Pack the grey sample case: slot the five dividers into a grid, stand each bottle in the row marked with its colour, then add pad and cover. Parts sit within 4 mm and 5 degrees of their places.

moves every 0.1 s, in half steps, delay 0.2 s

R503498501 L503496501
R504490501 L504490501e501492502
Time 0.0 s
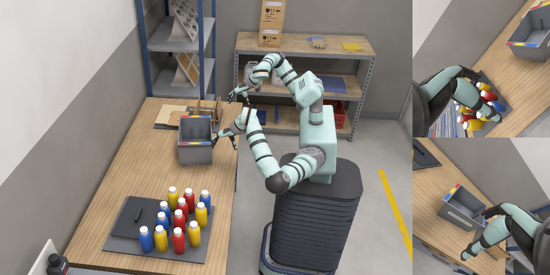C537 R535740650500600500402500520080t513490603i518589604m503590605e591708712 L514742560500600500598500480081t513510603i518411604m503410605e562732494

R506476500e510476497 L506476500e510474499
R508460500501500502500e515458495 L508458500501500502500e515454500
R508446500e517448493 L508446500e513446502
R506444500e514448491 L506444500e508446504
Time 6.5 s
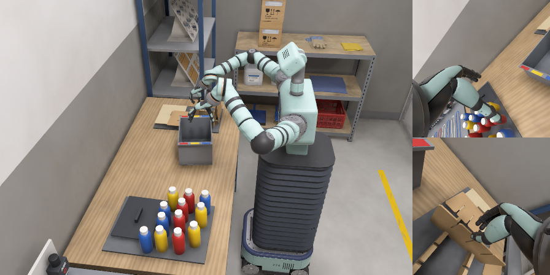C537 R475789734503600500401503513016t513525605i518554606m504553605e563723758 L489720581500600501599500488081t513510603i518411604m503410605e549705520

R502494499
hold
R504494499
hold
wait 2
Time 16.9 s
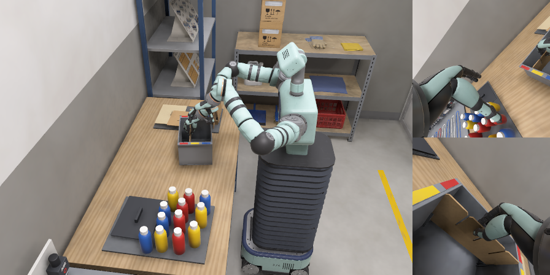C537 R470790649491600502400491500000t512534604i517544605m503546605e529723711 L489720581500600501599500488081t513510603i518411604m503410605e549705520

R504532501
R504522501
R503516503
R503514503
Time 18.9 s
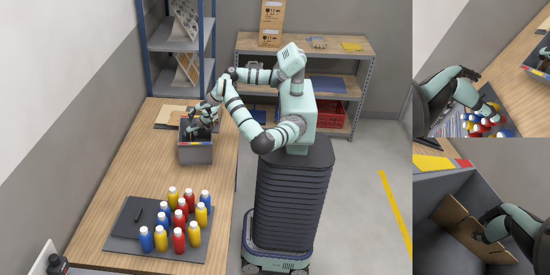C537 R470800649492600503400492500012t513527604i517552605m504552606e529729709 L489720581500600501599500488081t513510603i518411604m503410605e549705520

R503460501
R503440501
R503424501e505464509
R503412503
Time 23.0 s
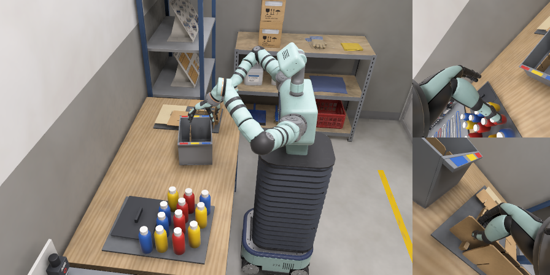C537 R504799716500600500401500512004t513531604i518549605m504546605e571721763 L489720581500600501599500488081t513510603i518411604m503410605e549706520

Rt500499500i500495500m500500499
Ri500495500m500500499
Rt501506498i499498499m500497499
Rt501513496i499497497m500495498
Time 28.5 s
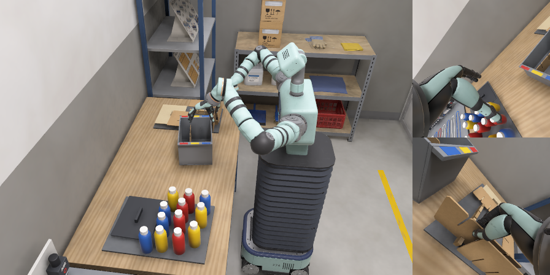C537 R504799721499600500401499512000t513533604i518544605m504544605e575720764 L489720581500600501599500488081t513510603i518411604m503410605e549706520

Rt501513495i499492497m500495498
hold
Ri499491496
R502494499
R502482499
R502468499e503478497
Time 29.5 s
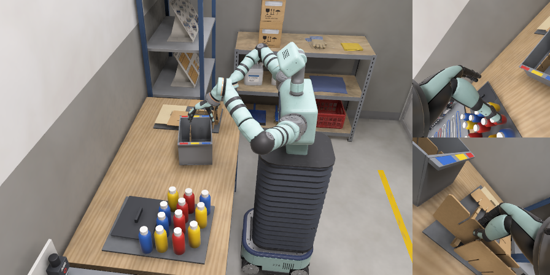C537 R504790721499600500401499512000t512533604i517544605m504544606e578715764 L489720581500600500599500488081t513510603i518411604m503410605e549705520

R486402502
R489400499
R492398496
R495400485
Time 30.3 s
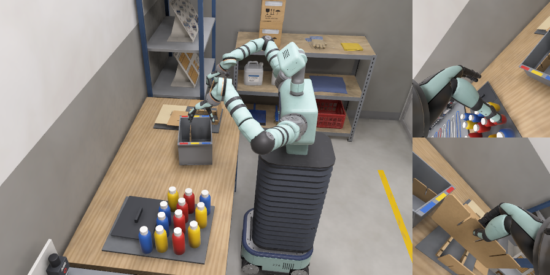C537 R499752711500600499400500510000t512533604i517544605m504544606e577703760 L489720581500600500599500488081t513510603i518411604m503410605e549706520

R478498394498494501500
R480498395498494501500
R482496395496494501500
R481496397496494501500
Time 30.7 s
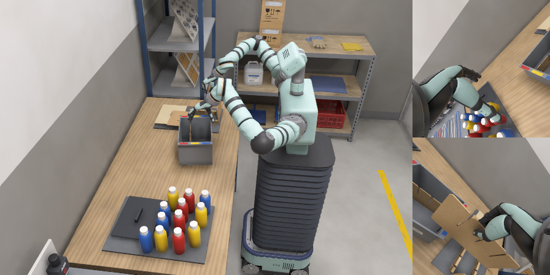C537 R493752688500600498400500505000t512533604i517544605m504544606e560699748 L489720581500600500599500488081t513510603i518411604m503410605e549705520

R481498397496492501500
R479498398496492501500
R479498398497494503500
R481500403497494503500
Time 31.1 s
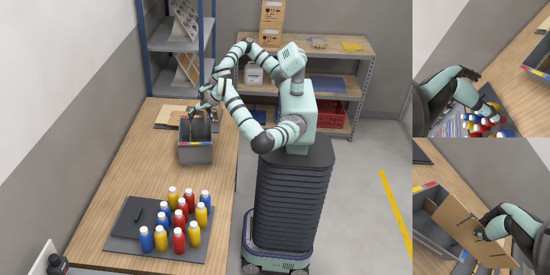C537 R489752668501600496400501501000t512533604i517544605m504544606e546698733 L489720581500600500599500488081t513510603i518411604m503410605e549705520

R488512433
R496522466498498501500i500492497m500494497
R499516490498498501500
hold
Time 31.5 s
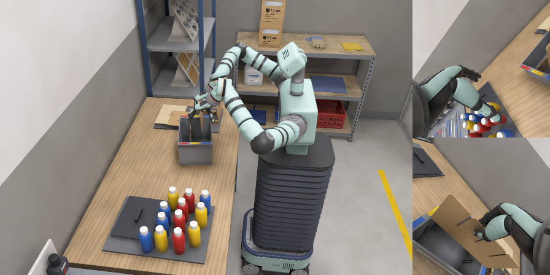C537 R484755649501600495400501498000t512533604i517544605m503544606e538700720 L489721580500600501599500488081t513510603i518411604m503410605e549705520

hold
hold
hold
hold
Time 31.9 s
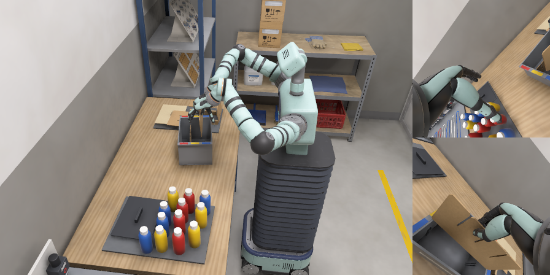C537 R484756649500600494400500497000t512533604i518544605m503544605e538700720 L489720581500600501599500488081t513510603i518411604m503410605e549705520

R503500501499500504500
R504502501500498508500
R505502503500498508500
R504502501501498510500
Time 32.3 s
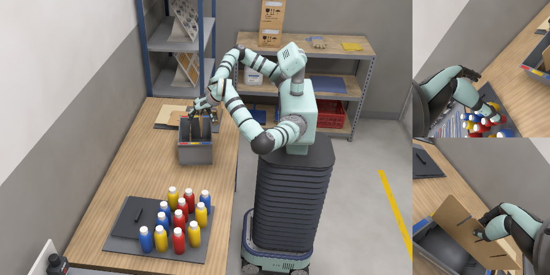C537 R484756648497600494400497496000t512533604i518544605m503544605e538701720 L489720581500600501599500488081t513510603i518411604m503410605e549705520

R504504501501498510500
R503504501502498508500
R503510501501498504500
R503516501
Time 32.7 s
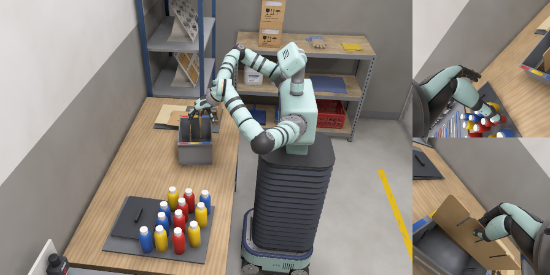C537 R484758648491599495401491495000t512533604i518544605m503544605e538701721 L489720581500600501599500488081t513510603i518411604m503410605e549705520

R503512503
R502506506
R502502508
R503500510
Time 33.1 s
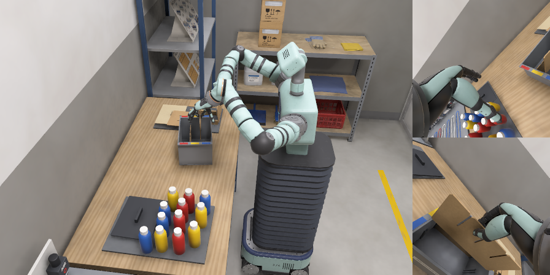C537 R484761648490599495401490494000t512533604i518544605m503544605e538703721 L489720581500600501599500488081t513510603i518411604m503410605e549705520

R502500508
R503502503
R503508501
R502512499
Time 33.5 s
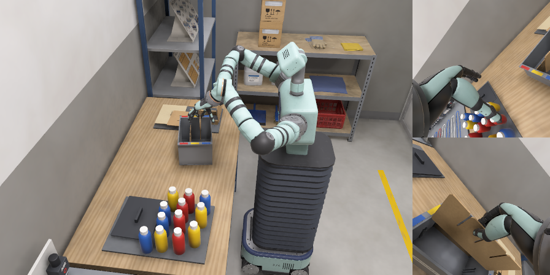C537 R484762650490599495401490494000t512533604i518544605m503544605e538703722 L489720581500600501599500488081t513510603i518411604m503410605e549705520

R502516499
R504520499502500499500
R505528494506500500500
R503540489511500501500
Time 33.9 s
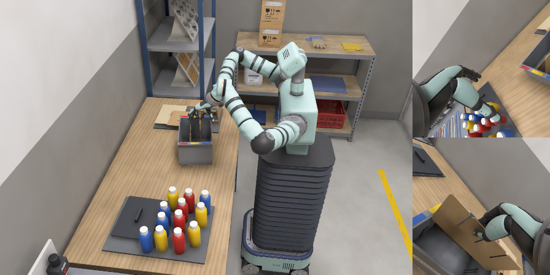C537 R484765650490599496401490494000t512533604i518544605m503544605e537705721 L489720581500600501599500488081t513510603i518411604m503410605e549705520

R502548487
R501554491504500499500
R501538497
R503520501
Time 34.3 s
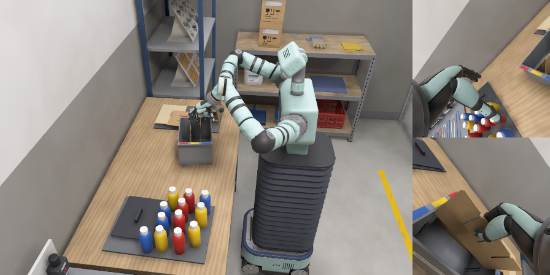C537 R484772648490599501401490494000t511534604i518544605m503544605e534708717 L489720581500600501599500488081t513510603i518411604m503410605e549705520

hold
hold
R503500501
R503488501t504512496
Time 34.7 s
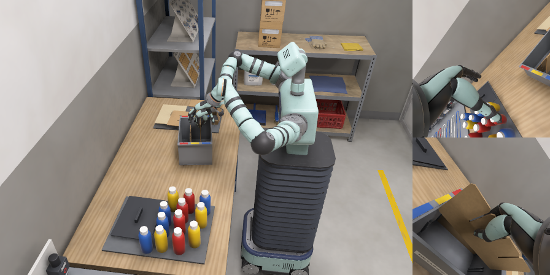C537 R484775648490599501401490494000t511534604i518544605m503544605e534709717 L489720581500600501599500488081t513510603i518411604m503410605e549705520

R500478500
R502468499503500501500
R506464498504500501500
R507466496507500502500
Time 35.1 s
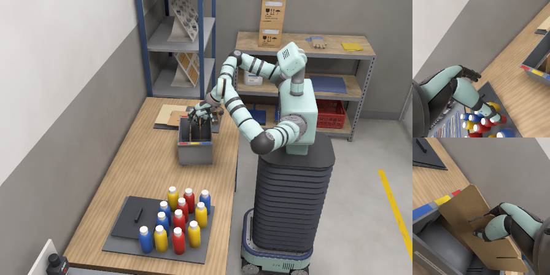C537 R484771648490600502401490494000t512533604i518544605m503544605e535706716 L488721581500600501599500488081t513510603i518411604m503410605e549705520

R505470494509500501500
R502476493511500501500
R501484496
hold
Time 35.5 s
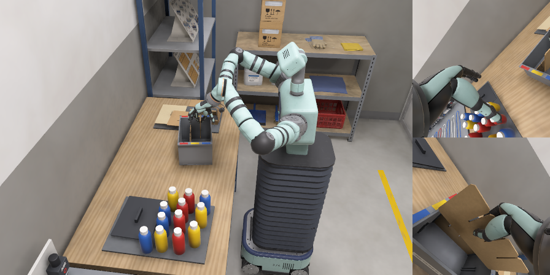C537 R485765647490599507401490493000t512533604i518544605m503544605e536701713 L489720581500600501599500488081t513510603i518411604m503410605e549705520

hold
hold
hold
hold
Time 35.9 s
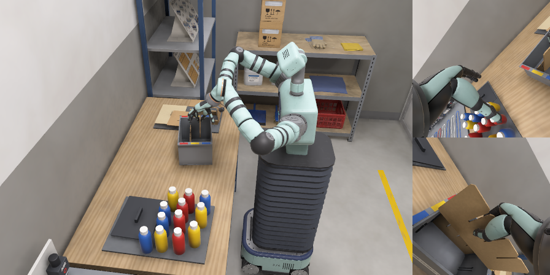C537 R484764646490599509401490493000t512533604i518544605m503544605e536700712 L489720581500600501599500488081t513510603i518411604m503410605e549705520

R503498503
hold
hold
hold
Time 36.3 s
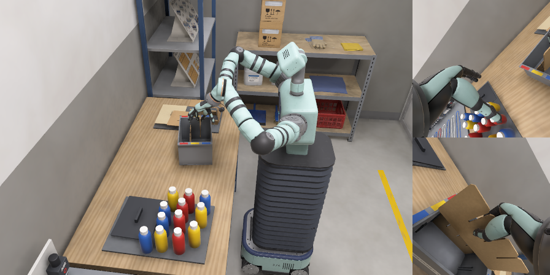C537 R484764646489599509401490493000t512533604i518544605m503544605e536700712 L489720581500600501599500488081t513510603i518411604m503410605e549705520

R503504501502500499500
R503510501504498499500
R503514501
R503516501
R503512503
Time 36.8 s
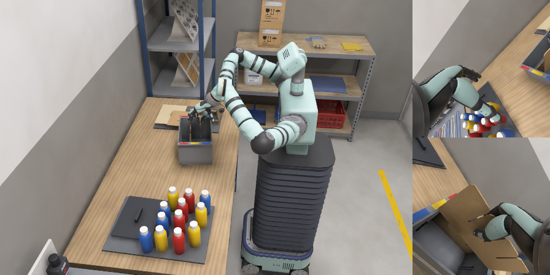C537 R484766646490599511401491492000t512533604i518544605m503544605e535701711 L489720581500600501599500488081t513510603i518411604m503410605e549705520

R502506506
R501502510
R502502512t504513496
R502502508
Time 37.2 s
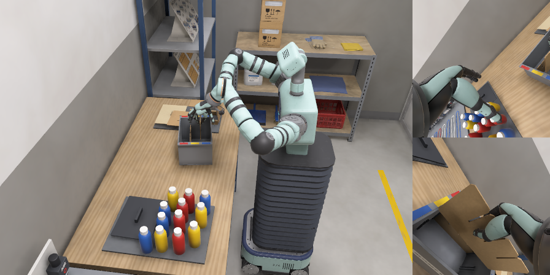C537 R484769647490599511401491492000t512533604i518544605m503544605e535702712 L489720581500600501599500488081t513510603i518411604m503410605e549705520

R503502503
R503506503
R503512501
R503518501
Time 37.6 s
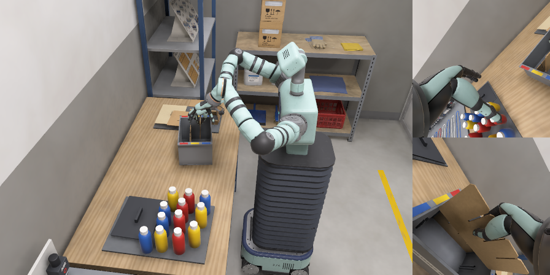C537 R484770648490599511401491492000t513534604i518544605m503544605e534703712 L489720580500600501599500488081t513510603i518411604m503410605e549705520

R502522499502500499500
R503530497506500500500
R503536495509500501500
R503542495507500502500
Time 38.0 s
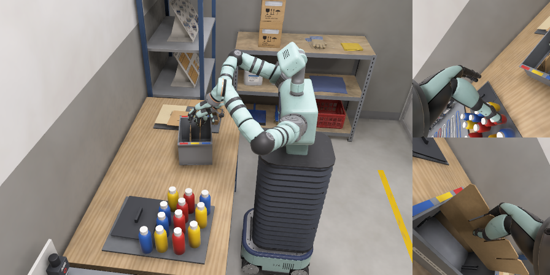C537 R484776647490599513401491492000t513533604i518544605m503544605e533706710 L489720581500600501599500488081t513510603i518411604m503410605e549705520

R503542497
R503526501502500499500
hold
R503498503
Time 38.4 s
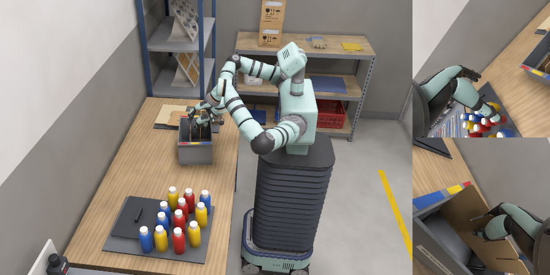C537 R484784646490598516401491492000t512533604i518544605m503544605e531710706 L489720580500600501599500488081t513510603i518411604m503410605e549705520

hold
hold
R503498501500498500500
R501500502499496498500
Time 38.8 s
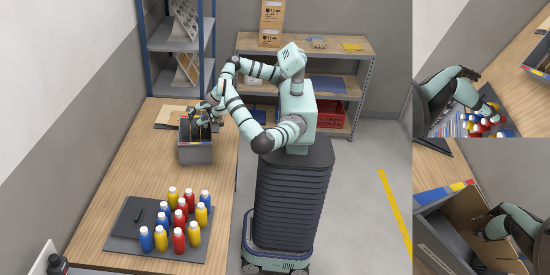C537 R484785647490598517401492491000t512533604i518544605m503544605e531710706 L489720581500600501599500488081t513510603i518411604m503410605e549705520

R501504504
R503510503
R503514501
R503514501
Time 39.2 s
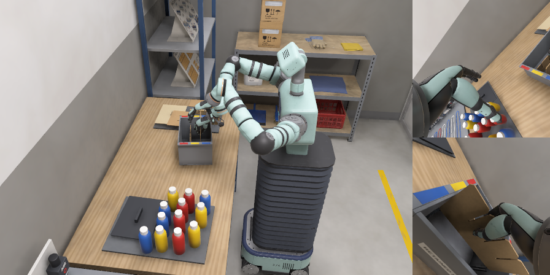C537 R484786647491598516401492490000t512533604i518544605m503544605e531711707 L489720581500600501599500488081t513510603i518411604m503410605e549705520

R503512501
R503510501
R503506503
R503500503498498501500
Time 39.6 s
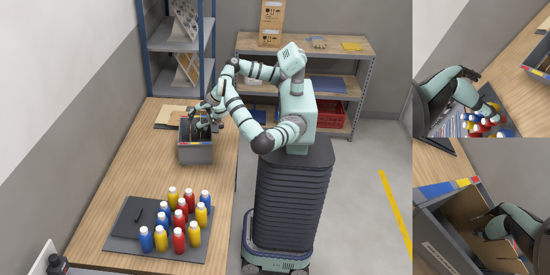C537 R484790646491598516401492490000t512533604i518544605m503544605e530713706 L489720581500600501599500488081t513510603i518411604m503410605e549705520

hold
R503496501500500500500
hold
R503500501
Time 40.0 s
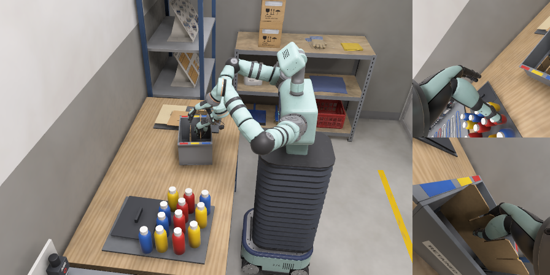C537 R484790647491598516401492489000t512533604i518544605m503544605e530714706 L489720581500600501599500488081t513510603i518411604m503410605e549705520

R503516501
R503534503
R503544503
R503548501499498498500e492544496
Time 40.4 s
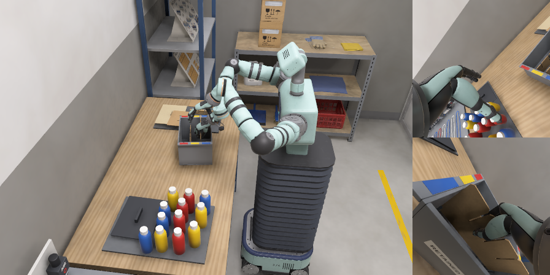C537 R484794647491598516401493489000t512533604i518544605m503544605e529716706 L489720581500600501599500488081t513510603i518411604m503410605e549705520

R503544501
R503536501
R503526503
R503518501
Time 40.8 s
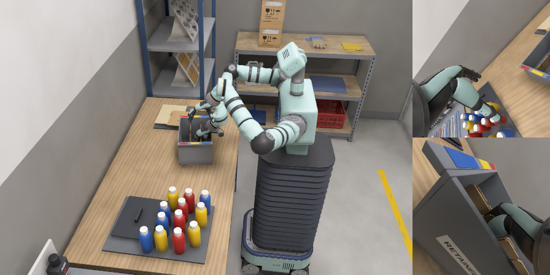C537 R484804647492598516401494488000t512534604i518545606m503544605e528724705 L489720581500600501599500488081t513510603i518411604m503410605e549705520

R504510501
hold
R503506503
hold
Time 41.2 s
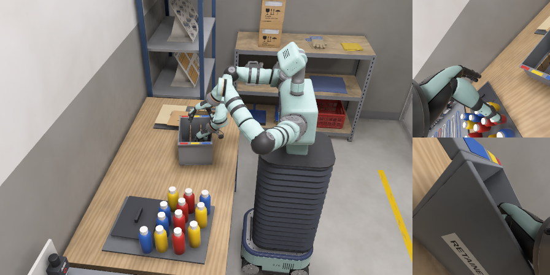C537 R484806646493599516401495488000t512534604i518545606m503544605e528725705 L489720581500600501599500488081t513510603i518411604m503410605e549705520

R503498501500500500500
hold
hold
hold
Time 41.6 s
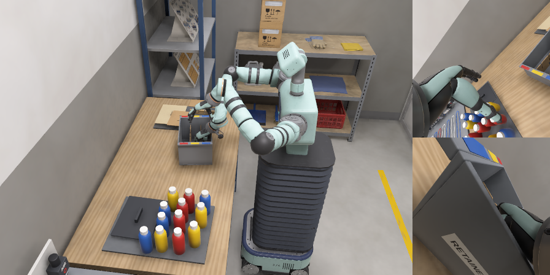C537 R484807646495599516401496488000t513534604i518545606m503544606e528725705 L489720581500600501599500488081t513510603i518411604m503410605e549705520

hold
R503496501500500500500
hold
hold
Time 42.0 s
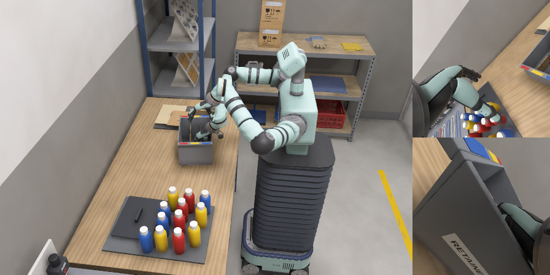C537 R484806646495599516401496488000t513534604i518545606m503544606e528725705 L489720581500600501599500488081t513510603i518411604m503410605e549705520

hold
Rt502510496i499493497m501496497
Rt501503499i500498499m500498499
Rt500499500i500501500m500501500
Rt500499500i500501500m500501500
Rt500498500i500502500m500502500
Rt500498500i500502500m500502500
Rt500495500i500505500m500506500
